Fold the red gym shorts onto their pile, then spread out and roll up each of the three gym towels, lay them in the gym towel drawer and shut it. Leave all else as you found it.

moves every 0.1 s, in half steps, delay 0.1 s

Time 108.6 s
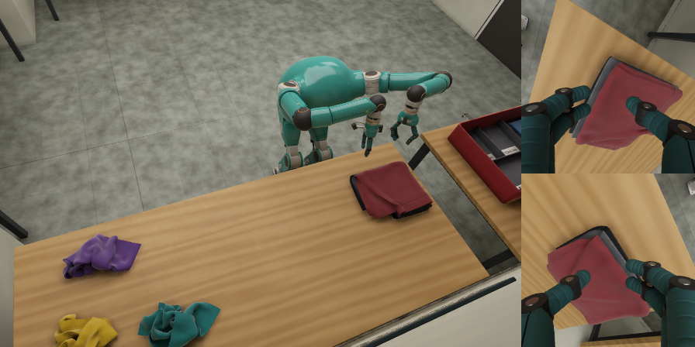C557 R644791474510596475523522595040t500471646i512528646m488528647e566753479 L691790492511596474570474433041t500530646i512472646m488472646e738756555

hold
R500498500500500500500 L500500500500500500500
hold
hold
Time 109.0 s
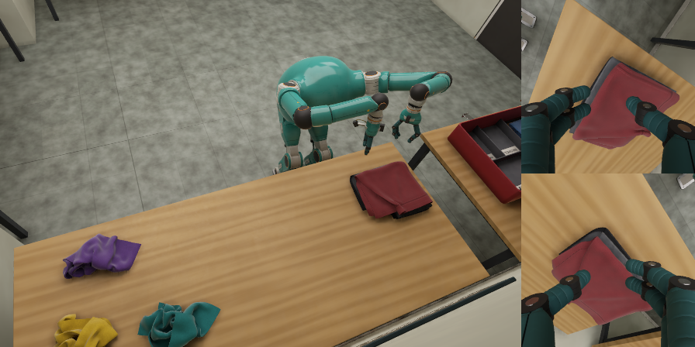C557 R644788474510597478530518594040t500471646i512528646m488528647e566752480 L691788492510597477573478436041t500530646i512472646m488472646e737755554

B500499500
B501498500
B501496500
B501494500
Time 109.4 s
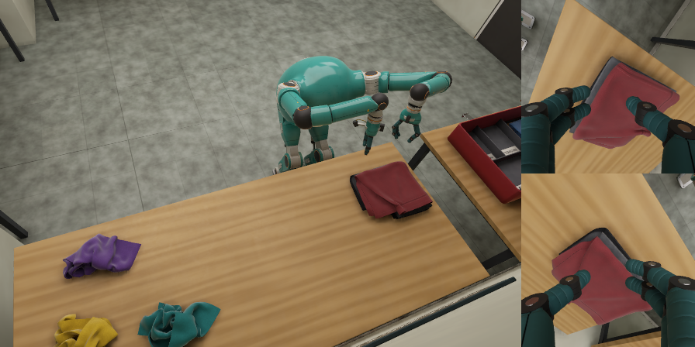C557 R643788474510597478529518594040t500471646i512528646m488528647e566752480 L691788492510597477573478436041t500530646i512472646m488472646e736755554

B502493501
B502492501
B502490501
B503488500
